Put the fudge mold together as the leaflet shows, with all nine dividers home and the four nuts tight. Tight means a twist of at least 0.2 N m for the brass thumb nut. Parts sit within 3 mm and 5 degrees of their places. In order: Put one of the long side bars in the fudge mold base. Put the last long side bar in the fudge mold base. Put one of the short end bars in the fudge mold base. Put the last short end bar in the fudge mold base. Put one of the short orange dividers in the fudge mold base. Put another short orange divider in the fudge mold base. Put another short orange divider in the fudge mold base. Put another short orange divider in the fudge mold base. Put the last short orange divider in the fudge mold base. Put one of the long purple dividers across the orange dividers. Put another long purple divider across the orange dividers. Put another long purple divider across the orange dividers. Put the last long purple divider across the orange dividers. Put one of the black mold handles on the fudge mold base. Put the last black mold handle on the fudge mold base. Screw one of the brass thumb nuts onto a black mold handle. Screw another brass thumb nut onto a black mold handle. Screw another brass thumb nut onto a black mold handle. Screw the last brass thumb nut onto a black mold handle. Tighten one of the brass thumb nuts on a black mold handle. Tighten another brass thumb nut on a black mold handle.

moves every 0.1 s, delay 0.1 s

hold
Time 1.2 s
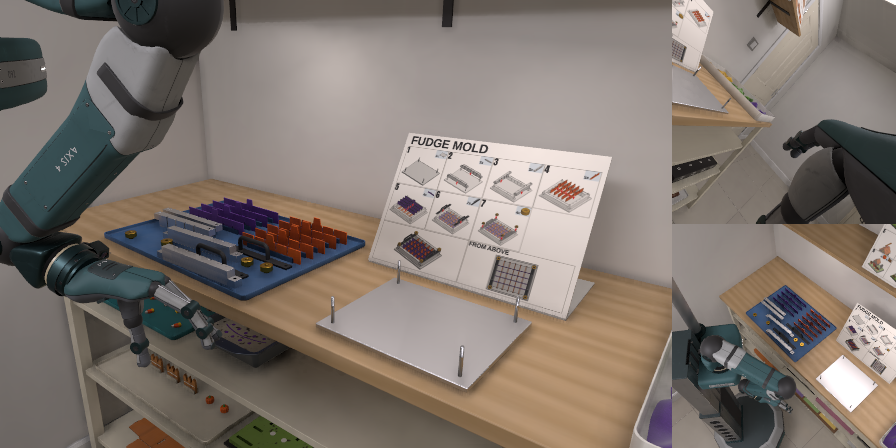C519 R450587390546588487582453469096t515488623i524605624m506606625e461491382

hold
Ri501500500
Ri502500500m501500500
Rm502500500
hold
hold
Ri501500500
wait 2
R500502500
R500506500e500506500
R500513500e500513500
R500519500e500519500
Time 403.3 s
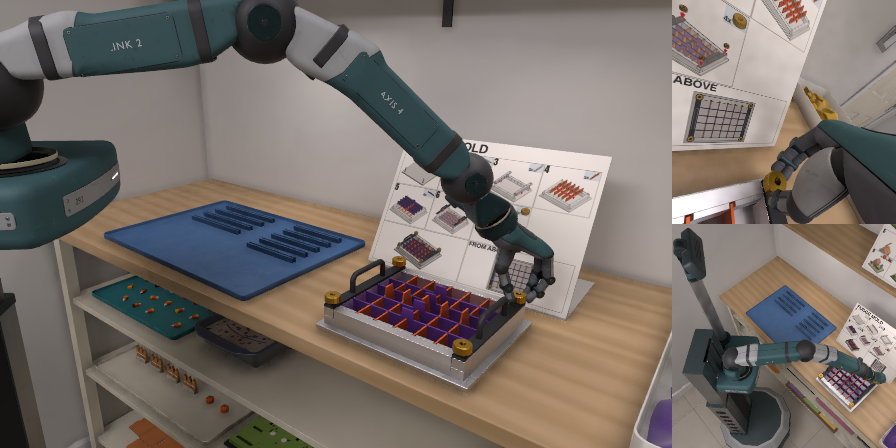C519 R576598448500600508600499503017t510530623i523562625m509562625e476494429

R498501499504506501500t513537482
R498501499504505500500
R498501499504505500500
R498501499504505500500t514537482m496481490
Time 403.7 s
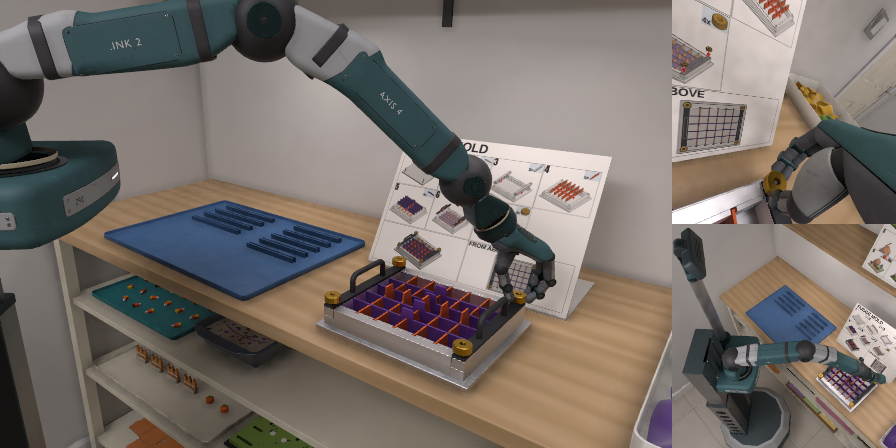C519 R576598448501599514600499495017t510530623i523562625m509562625e476494429

R498501500504505500500
R499501500504505500500
R499501499504505500500t515537482i498479491m498482491
R499501499504505500500
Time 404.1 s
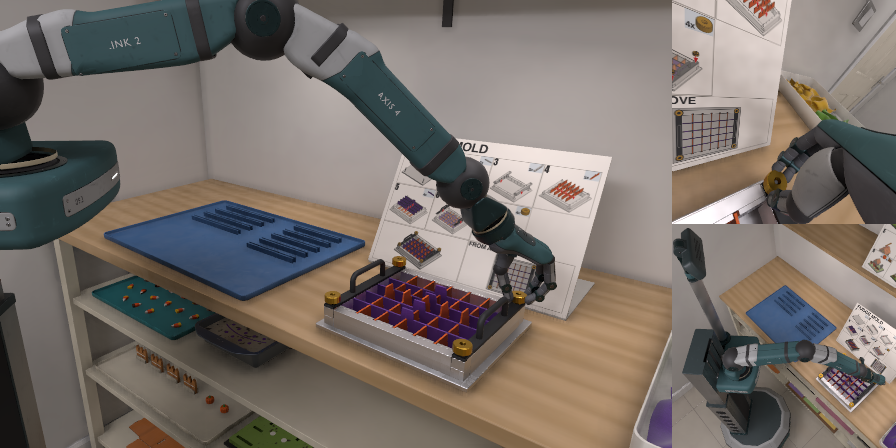C519 R575598448503598519599499488017t511530623i523563625m505561624e476493429

R499501499504505500500
R500500500505506500500i495477490m502488494
R499500500507509499500
R499501500510511497500
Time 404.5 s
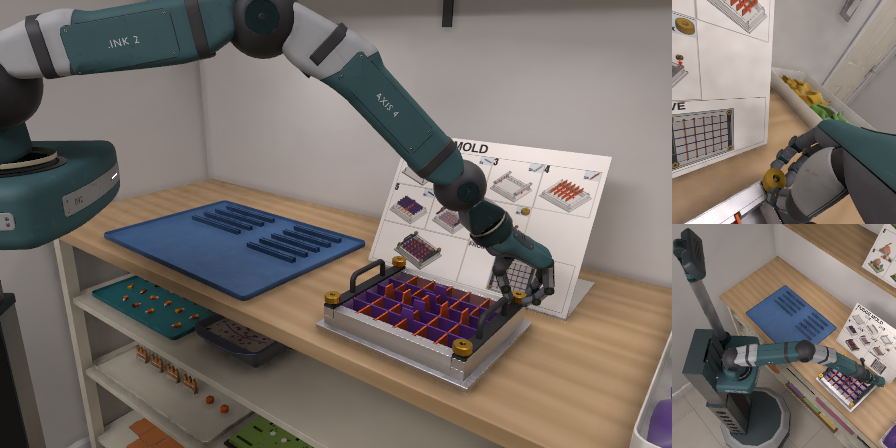C519 R575599447505596526598500479015t514531623i522565626m505558623e476492428

R499500502507508498500
hold
R501500504501501500500
hold
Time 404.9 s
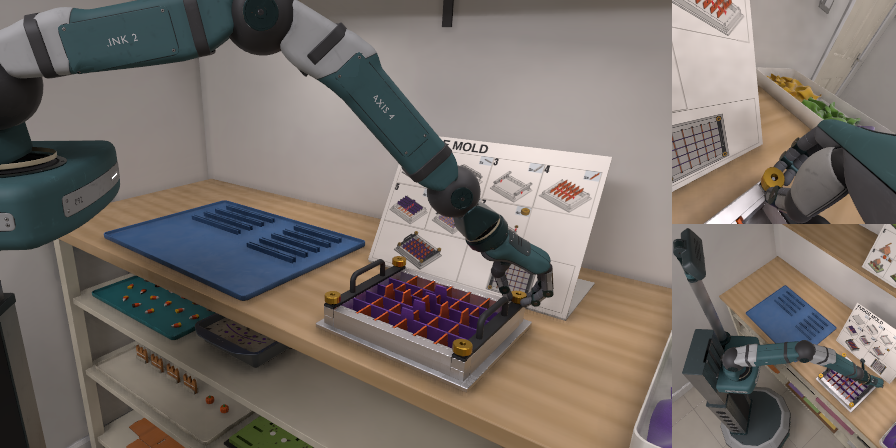C519 R575599447509595531596500472015t515531623i520565626m506558623e476492428

hold
R501499505t508527490i500481493m500491497
Rt503510497i501493498m500497499
Rt500499500i500501500m500501500
R501500505498498500500t500497500i499503500m500503500
R502499506490488501500m500503500
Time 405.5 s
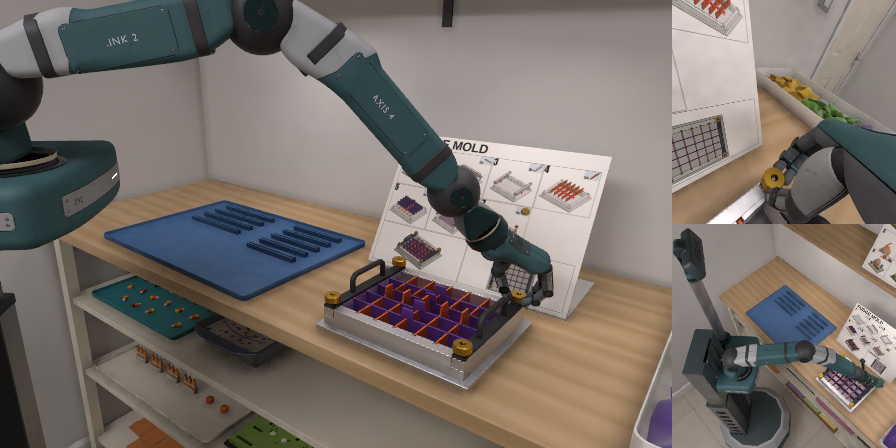C519 R575599447509595531596500472018t513530623i521567626m505559623e476492428

R503499506482477503500
R503499507478471502500t501499500
R502499507477469500500i500499500
R500499505478469497500i500498500
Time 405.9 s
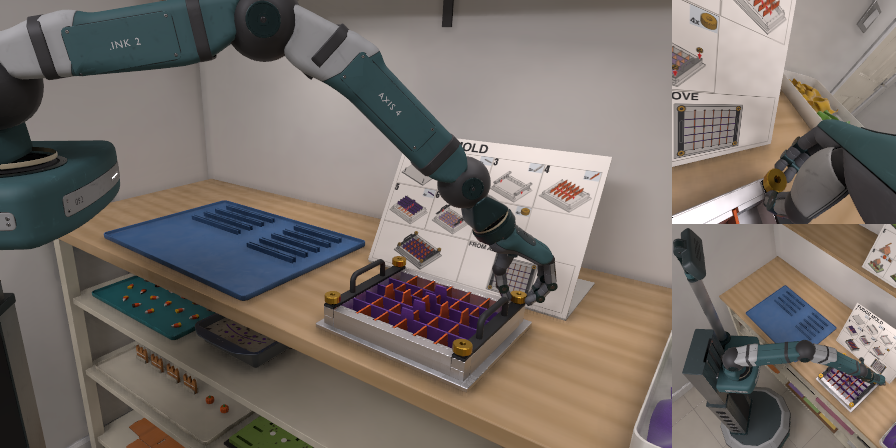C519 R575599448500600508600500503023t514527623i520568626m505562624e476495430

R499499505478469495500t501501499
R498500505478469492500t501503500i504498499m501501501
R497500505480472491500t501510499i503495499m501498500
R498500503487483494500t502522494i502489497m500492497
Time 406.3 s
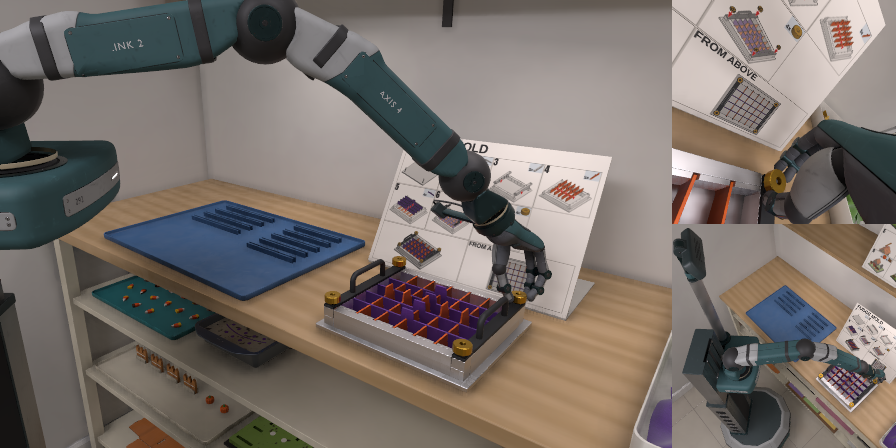C519 R575599449512597478588500547023t516527623i522566625m506563624e476493432

R499499501495494497500t503531488i499485495m500485493
Rt501527490i498488496m500487494
R500500501500500500500t501529488i498486495m500485493
Rt502533486i498484494m499484492
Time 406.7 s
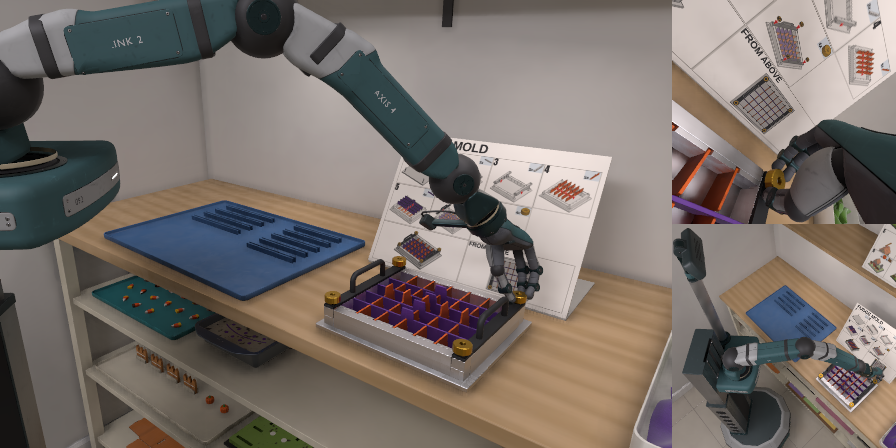C519 R575599449518594473583500555019t517530624i523564625m507563625e475493432

Rt502534484i498483493m499483491
hold
Ri497484494
R500500501501501500500
R501500500504506503500
R501499500508511505500
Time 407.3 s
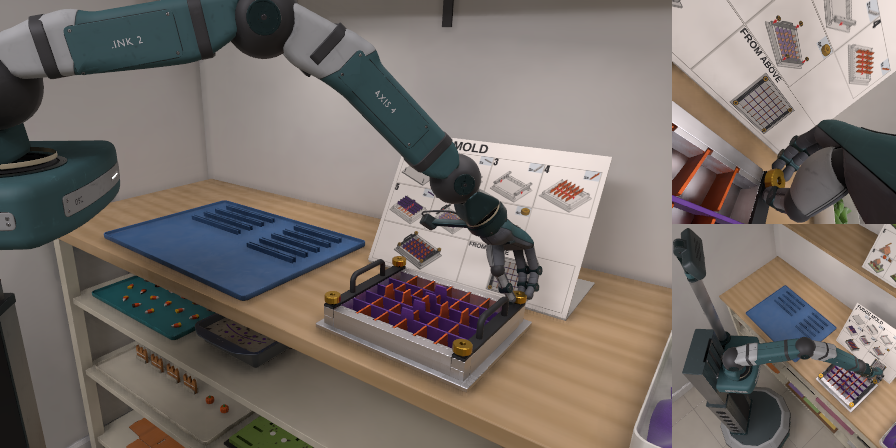C519 R575599449517595473584500554018t517530623i523564625m507563624e476493432

R501499499510514505500
R502499498511515505500t502531486i498486495m498484492
R501499498511516504500t504534484i498485494m498482491
R501499498511515504500
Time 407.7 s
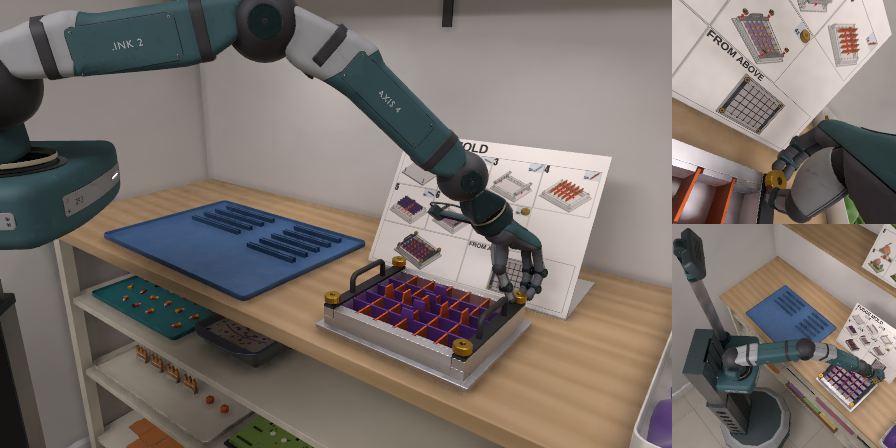C519 R575599449506599485593500536018t513530623i524563624m507563624e476495431

R501499497511515503500t507534484i498486495
R501499497510515502500t509534484m497481491
R500500497508512501500
R500500498505508501500
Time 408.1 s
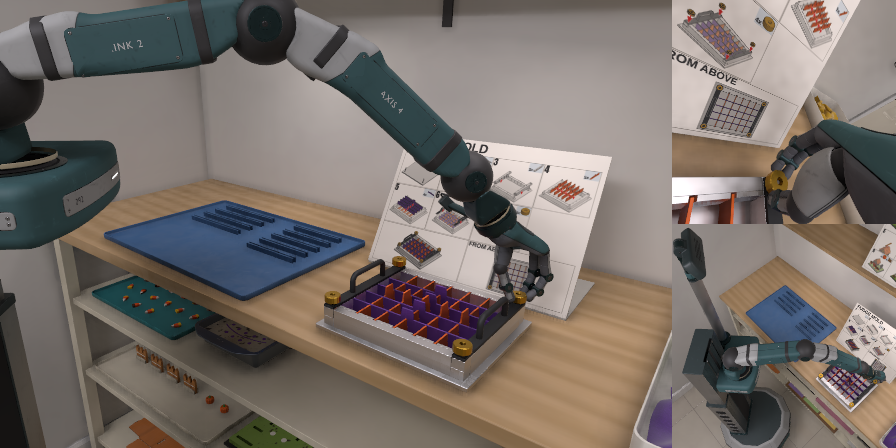C519 R575599449500600499599500516017t510531623i525562624m506563624e476495430

R501499498504506501500t512534485
R501499498504505501500
R501499498504505500500
R500500498504505500500t513534484i497486495
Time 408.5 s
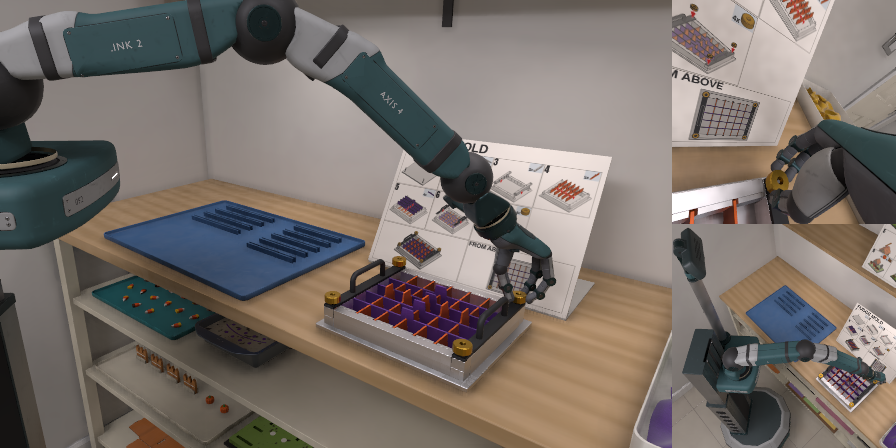C519 R575599449499600505600500508016t510531623i525562624m504563623e476494430

R500500498504506500500
R501500498504506500500
R501500498504505500500t514534484i496485494
R500500500499499500500
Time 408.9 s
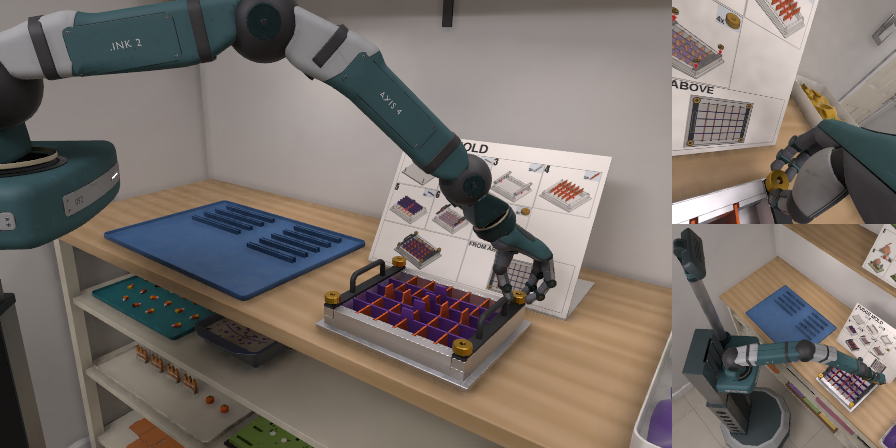C519 R575599449500599510600500500016t510531623i525562625m504563623e476494429

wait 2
Rt514534484
hold
Rt510522492i498490497m501489496
R500499500t502504499i500498499m500498499
Rt500498500i500502500m500502500
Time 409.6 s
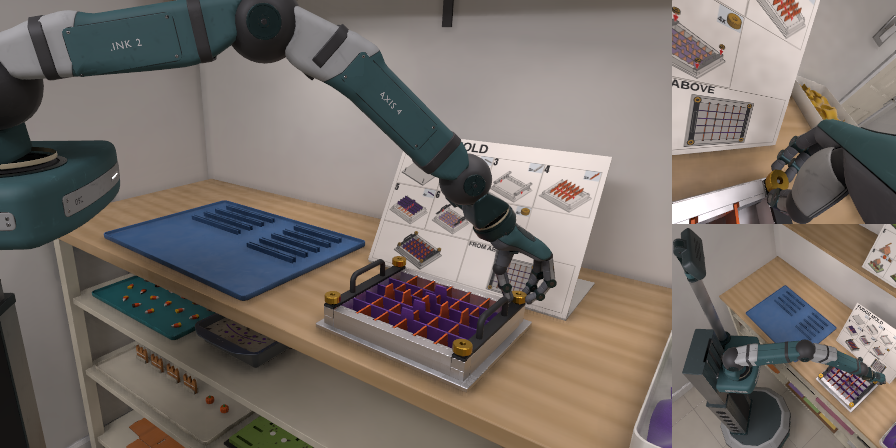C519 R575599449500600509600500503018t511531623i524564625m505563624e476494430

Rt500498500i500502500
R500500499496495499500
R501500501487483498500
R501500502480472496500
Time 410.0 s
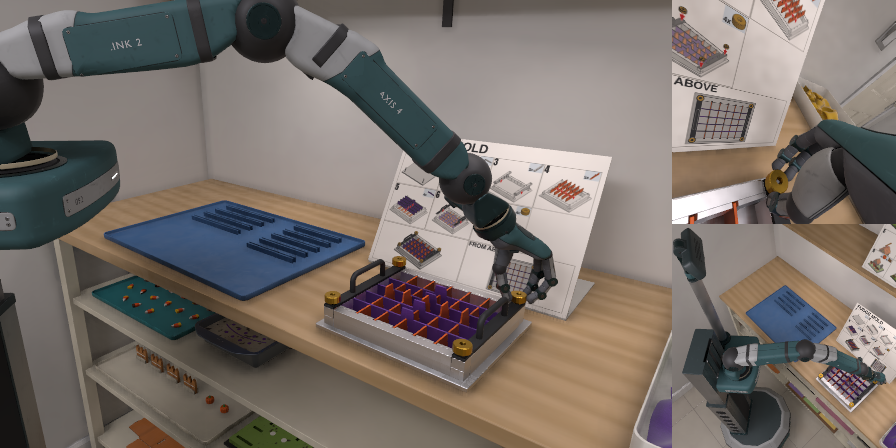C519 R575599449501600501599499513022t511528623i524566625m504565623e476494430

R500500504477468494500t503499500i500501500m501501501
R498500504480472493500t504507500i499498500m502500501
R499499502488484495500t505521494i498491497m501494498
Rt506534487i498484495m500486495
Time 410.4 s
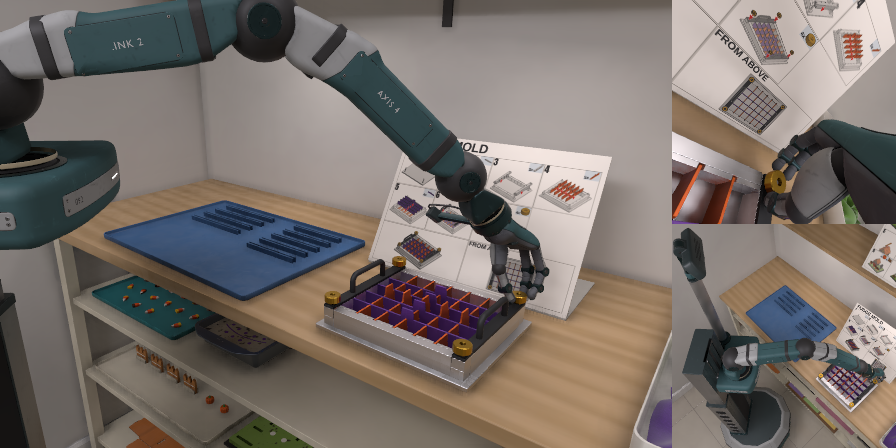C519 R575598449513596477587500549021t514529624i523565625m506565624e476493432

R501500500t506537483i498482493m500485493
R501500500t506537483i497481493m500485494
hold
hold
R501500499504506502500i497481493
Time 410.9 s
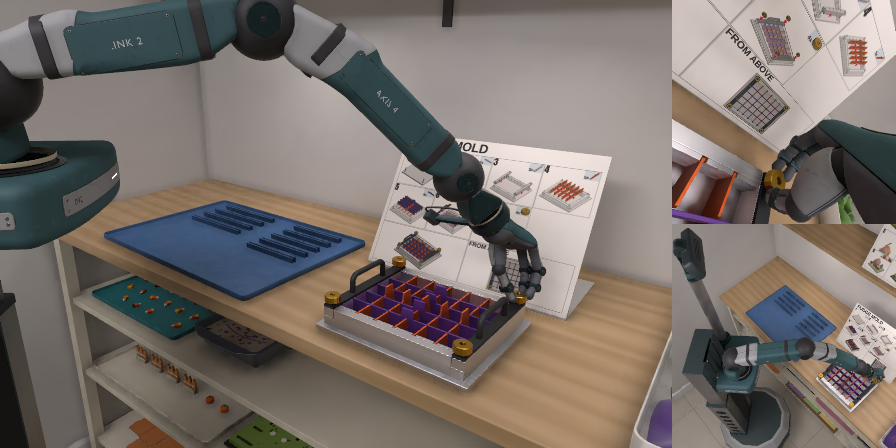C519 R575598449514596476587500549018t514530624i523564624m506563624e476493432

R502500499509512505500t506537482
R502500498511516505500
R502500498511516504500
R501500497511516503500
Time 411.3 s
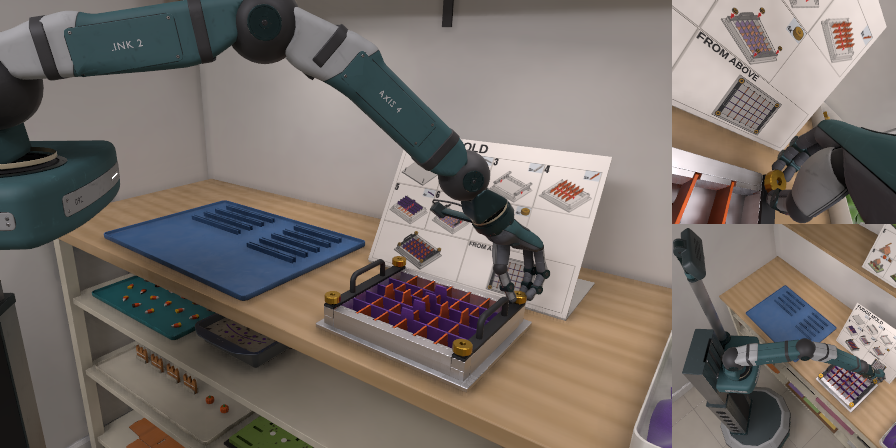C519 R575598449504599488595500532018t510530623i523563624m506563624e476495431

R501501497511516503500
R501501497511516503500
R501501497511515502500t513537482m499485493
R501501497508512501500
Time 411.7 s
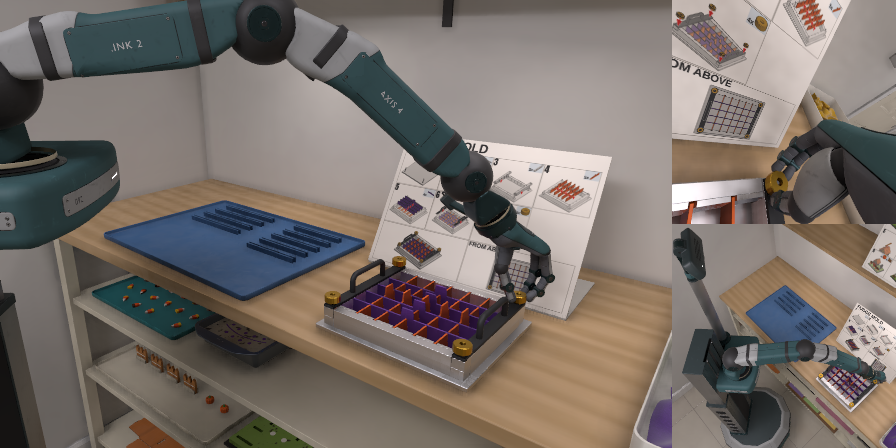C519 R575599449500600503599500511016t506531623i523562624m507563624e476495430

R500501497506508501500
R500501498505507501500t517536483m499484493
R500501498504506500500
R500501498504506500500
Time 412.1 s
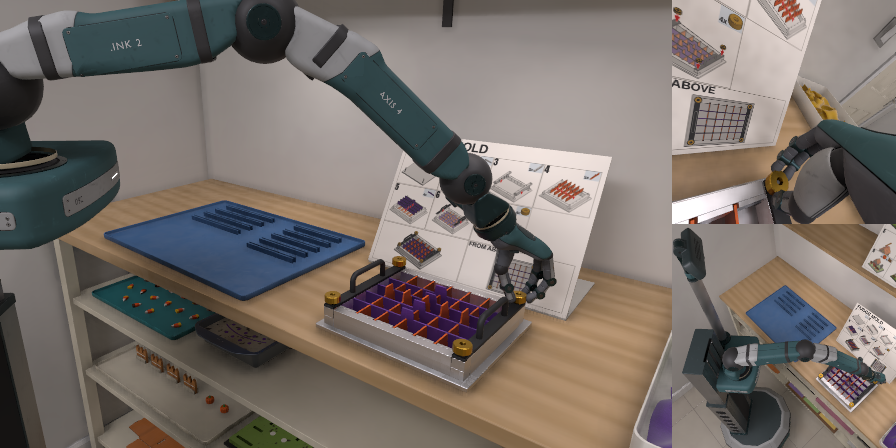C519 R575599449500600509600500502016t506532622i524562624m506564624e476494430

R500500500500500500500t519536483
hold
hold
hold
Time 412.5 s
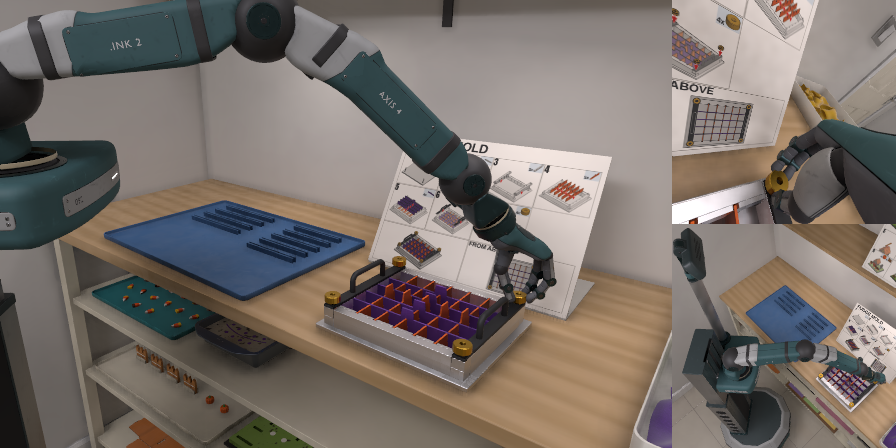C519 R575598449500600509600500502017t508532623i524562625m506564624e476494430

Rt519536482i497482493m499483492
Rt516530487i497485494m499486494
Rt506512497i499494498m499494498
R500500500500500500500t499499500i500501500m500501500
Rt500497500i500503500m500503500
R500501499499499500500
R500501501491488499500t501499500
R501501503482475498500
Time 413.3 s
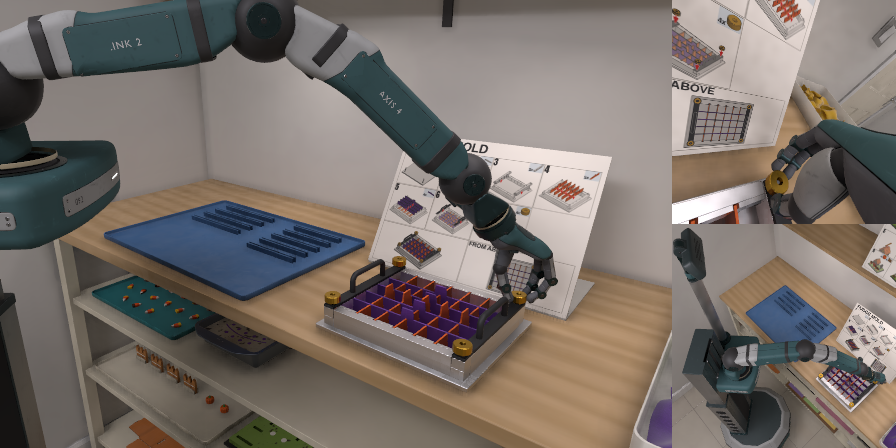C519 R575599449500600507600499505022t507529623i524565625m506567624e476494430

R500501504477468495500
R498501504477468492500t508502501i499500500m500501501
R497499503485479494500t509515497i499494499m500495499
R499498501494492498500t509529490i498487496m500488496
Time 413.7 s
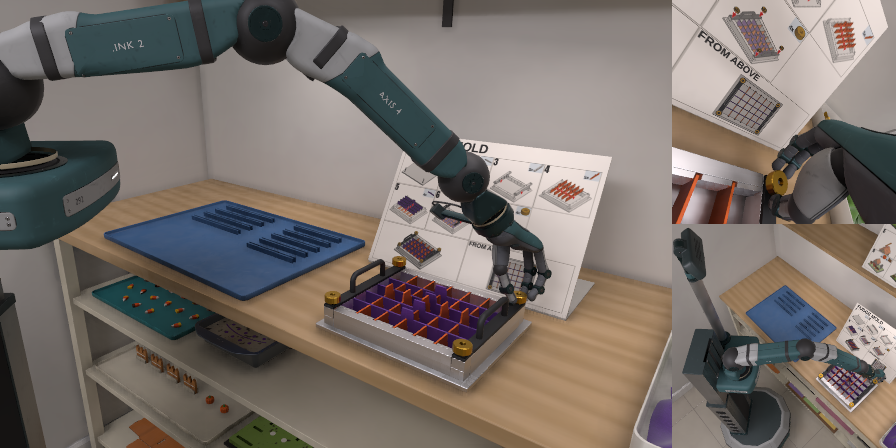C519 R575599449512597478588500547024t510528623i524566625m506567624e476494432

Rt508538483i498482494m499484493
R501500501500500500500
Rt507537482i497481493m499485493
Rm500485494
hold
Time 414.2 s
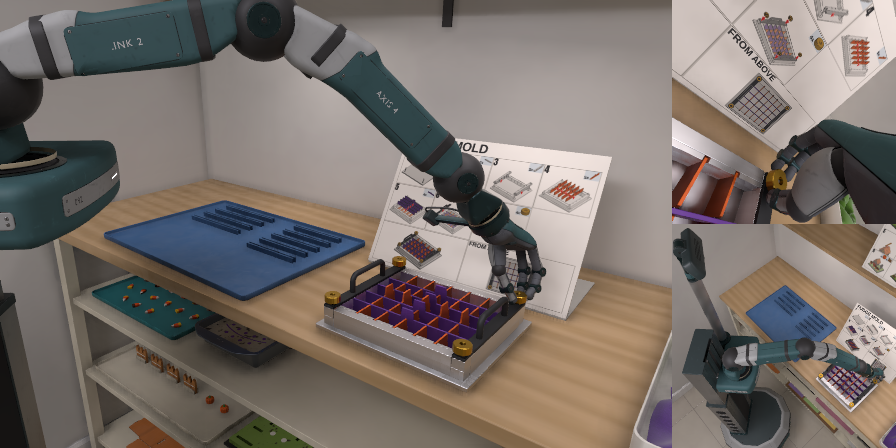C519 R575599449513596476587500550017t512531623i525563624m506564624e476494432

hold
R501499500504506502500
R502499500509512504500
R502499499511515505500
R502499499511516504500
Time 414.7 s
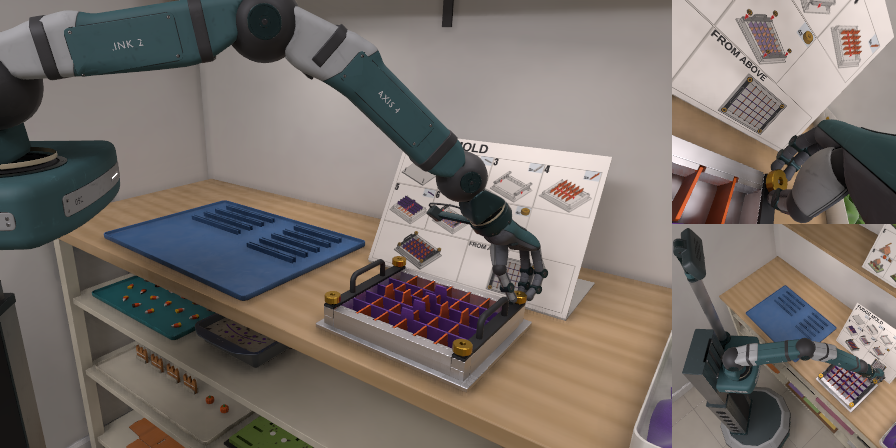C519 R575599449506599484593500538017t509531623i525563624m506564624e476494431

R502499499511516503500
R502499498511516503500
R502499497511516503500t513537483i496484494
R501499497511515502500
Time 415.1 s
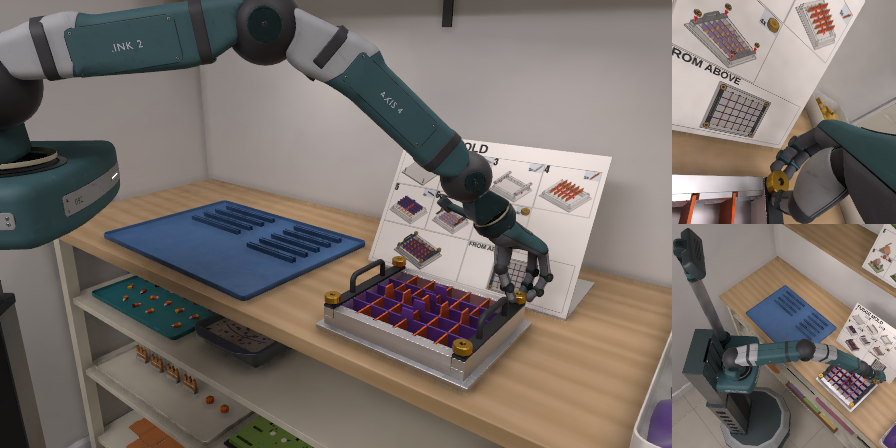C519 R575599449500600499599500517016t506532622i525561624m506564624e476495430

R501499497508512501500
R501499498506509501500t517536483m499484493
R501500498505507500500
R501500498504506500500t519536483i497483493
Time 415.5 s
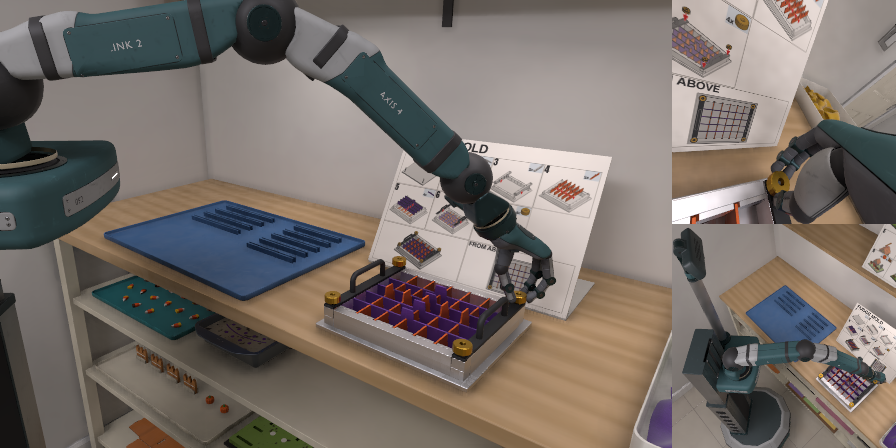C519 R575599449500600508600500504015t504533622i524561625m507565624e476494430

R500500500500500500500
hold
R500500500499499500500t520536483
hold
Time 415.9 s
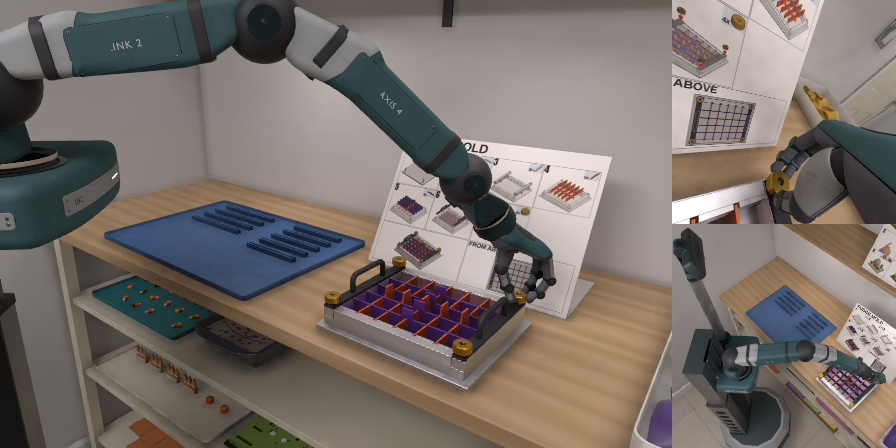C519 R575599449500600507600500505015t505533622i524561625m507565624e476494430

Rt521536482
Rt517532486i497485494m499486494
Rt508514497i498494498m499494498
Rt500499500i500501500m500501500
Rt500497500i500503500m500503500
Rt501496500i500505500m500504500
R500500500t506491501i500508500m500508501
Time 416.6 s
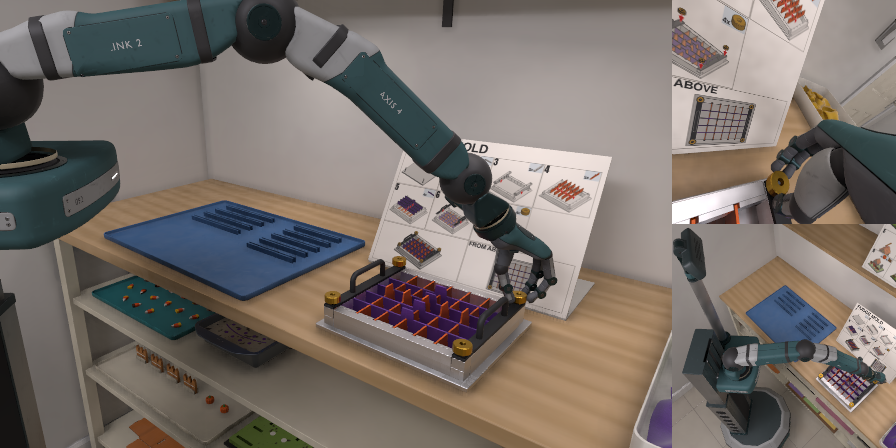C519 R575599449500600508600500504022t504529622i524564625m507568624e476494430

Rt510490502
Rt509494502m500502501
Rt506498501m500498500
Rt503501500
